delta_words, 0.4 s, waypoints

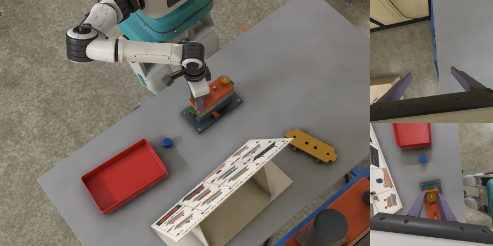R -49 1521 813, 0 100 0, -33 0 95, 41. L 511 1503 1215, 0 100 0, -76 0 -65, 128. Base. Camera 2562, -5 90 43, 100 6 0

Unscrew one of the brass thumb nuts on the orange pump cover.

R right 0 close 40 B500500500
